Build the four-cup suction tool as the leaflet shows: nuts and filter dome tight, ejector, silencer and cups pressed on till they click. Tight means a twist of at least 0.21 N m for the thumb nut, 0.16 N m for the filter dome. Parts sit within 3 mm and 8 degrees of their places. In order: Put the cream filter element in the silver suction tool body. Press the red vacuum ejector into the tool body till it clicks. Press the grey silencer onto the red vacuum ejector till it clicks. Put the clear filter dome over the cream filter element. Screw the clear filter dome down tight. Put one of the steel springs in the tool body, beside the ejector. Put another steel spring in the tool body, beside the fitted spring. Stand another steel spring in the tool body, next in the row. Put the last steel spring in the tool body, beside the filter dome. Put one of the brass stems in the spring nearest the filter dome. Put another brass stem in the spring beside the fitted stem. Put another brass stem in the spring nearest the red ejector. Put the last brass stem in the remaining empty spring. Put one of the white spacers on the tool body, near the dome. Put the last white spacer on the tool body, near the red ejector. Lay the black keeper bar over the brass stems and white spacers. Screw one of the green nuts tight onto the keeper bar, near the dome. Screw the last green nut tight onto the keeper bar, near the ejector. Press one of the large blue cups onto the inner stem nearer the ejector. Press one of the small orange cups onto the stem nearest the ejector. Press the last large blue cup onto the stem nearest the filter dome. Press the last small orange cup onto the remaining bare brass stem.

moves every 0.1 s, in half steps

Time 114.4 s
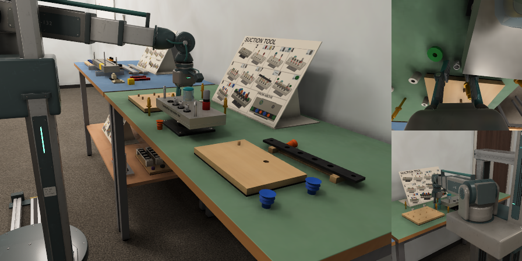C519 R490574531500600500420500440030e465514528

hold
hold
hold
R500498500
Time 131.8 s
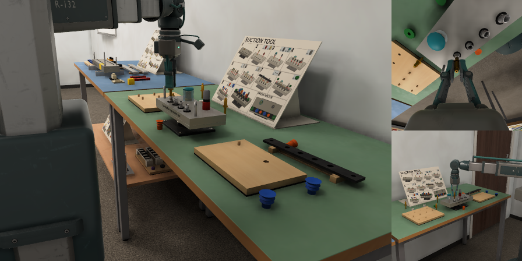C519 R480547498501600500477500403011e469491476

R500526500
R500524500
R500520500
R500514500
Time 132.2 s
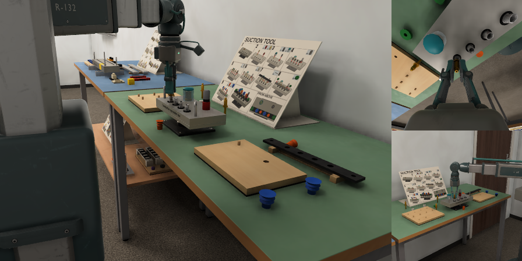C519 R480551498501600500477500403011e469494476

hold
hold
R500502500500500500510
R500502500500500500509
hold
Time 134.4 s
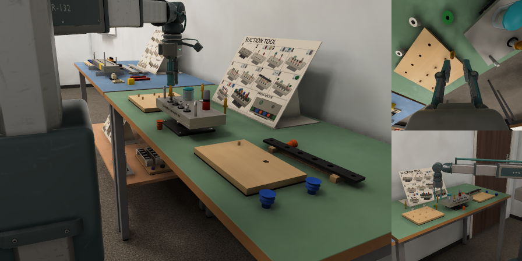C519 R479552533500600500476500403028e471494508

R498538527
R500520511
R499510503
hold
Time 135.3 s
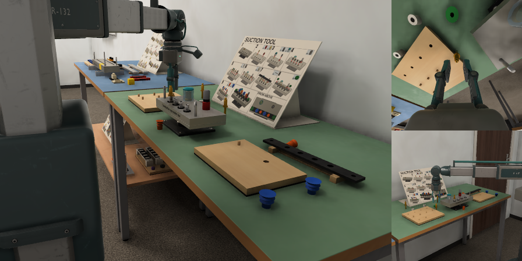C519 R479556535500600500477500403028e471499511

R500534500
R501540502
R501538502
R500530500
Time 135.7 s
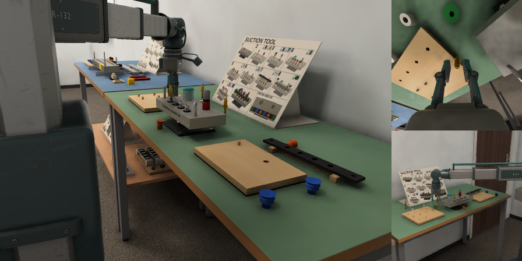C519 R479563535500600500477500403028e471505512

R500518500
hold
R500504500
R500502500500500500480
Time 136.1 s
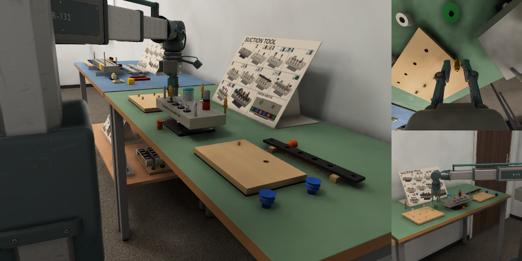C519 R479565535500600500477500403028e471507511

hold
hold
hold
hold
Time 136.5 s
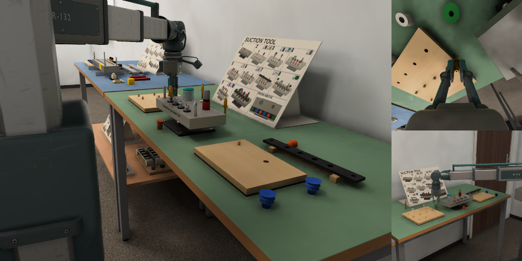C519 R479565535500600500477500403011e471507511

hold
R500496500
R499484498
R500466494
R503438475
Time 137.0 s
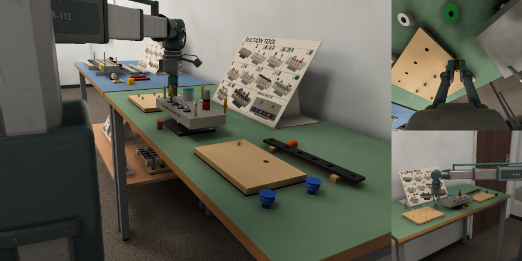C519 R479563535500600500477500403011e471505511

R505414455
R509404432
R510402418
R512408409
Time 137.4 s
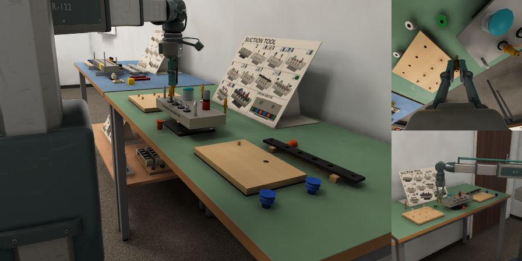C519 R481547525500600501477501403011e471491501

R513414400
R514424393
R515434388
R515458388
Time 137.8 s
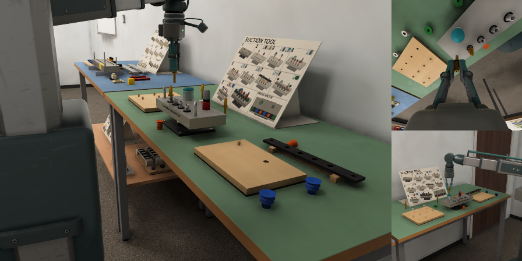C519 R483533506500600501477501403011e472479483

R514486393
R511524416
R508552441
R502558469
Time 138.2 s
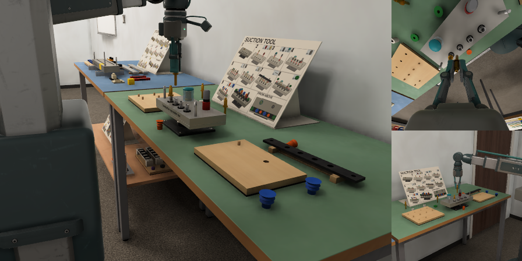C519 R485534490500600501477500403011e473481468

R501546487
R500526496
hold
hold
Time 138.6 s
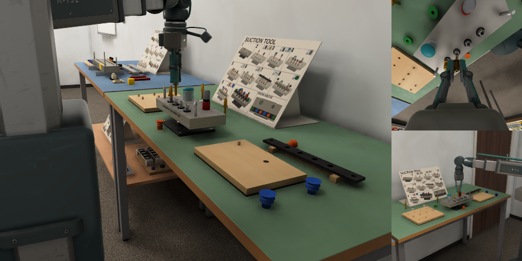C519 R485540489500600500477500403011e473486467

hold
R500504500
R500508500
R500516500
R500522500
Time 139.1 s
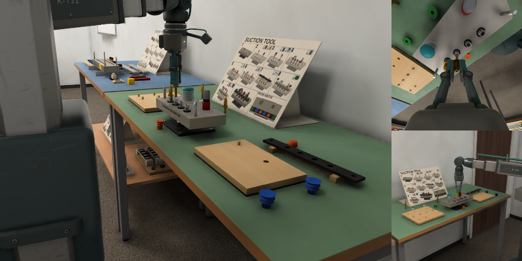C519 R485542489500600500477500403011e473487467

R500524500
R501524502
R500526500
R500526500
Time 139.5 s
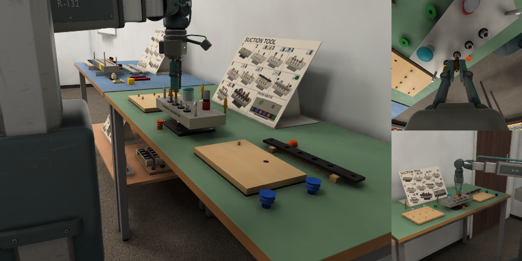C519 R485546489500600500477500403011e473491467

R500526500
R500522500
R500518500
R500514500
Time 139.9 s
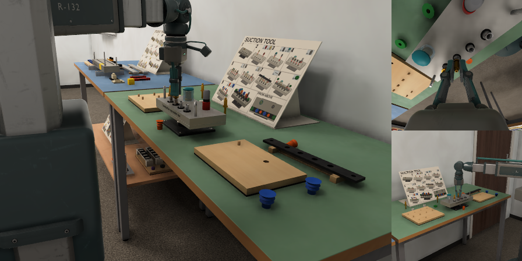C519 R485551489500600500477500403011e473494467

hold
hold
R500500500
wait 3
R500500500500500500510
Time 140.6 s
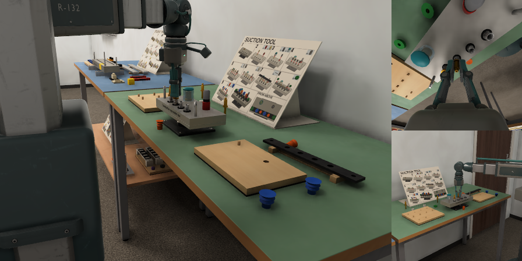C519 R485551489500600500477500403011e473495467

R500500500500500500509
hold
hold
hold
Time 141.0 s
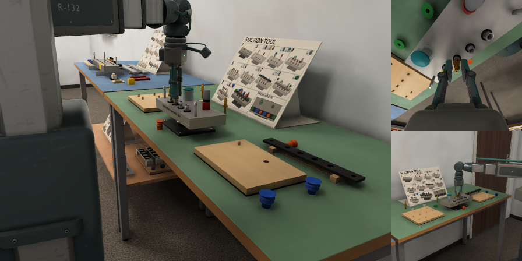C519 R485551489500600500477500403020e473495467

R500490500
R500476500
R500454500
R501438502500500500508
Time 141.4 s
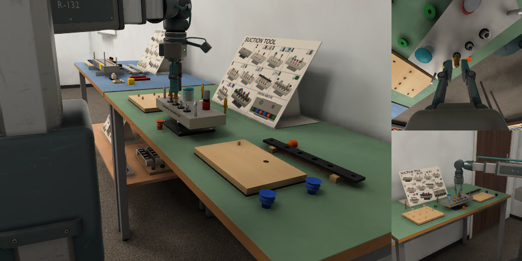C519 R485546489500600500477500403020e473492467

R503436518
R507446538
R514462572
R521478599
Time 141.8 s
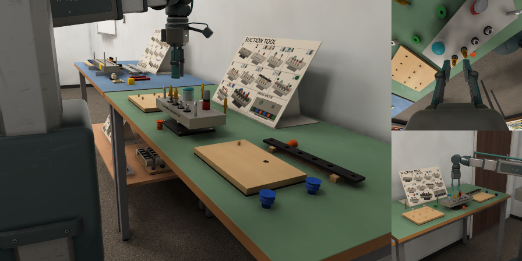C519 R486537494500600500477500403028e475483472

R525488619
R526496626
R526502626
R528508625
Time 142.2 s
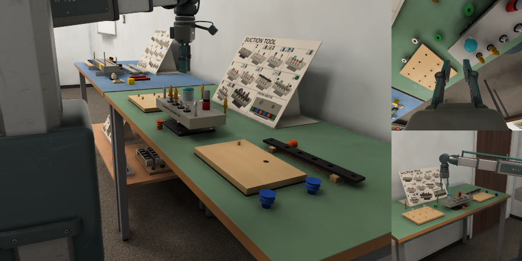C519 R491536518500600500476500403028e480482493

R528510625
R526514626
R526516626
R526518626
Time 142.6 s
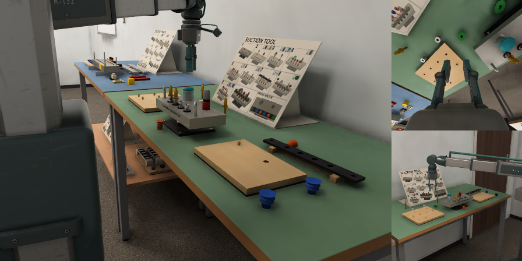C519 R496539541500600500476500403028e485483515

R527520623
R525522624
R525524624
R525528624
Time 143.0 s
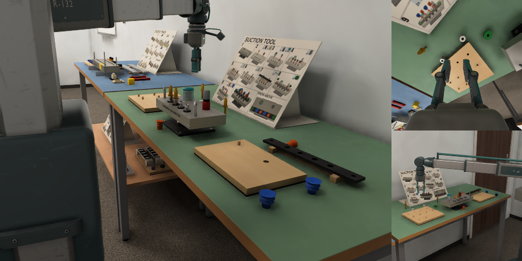C519 R501543563500600500477500403028e490487537

R526532621
R525536619
R523542607
R519546594
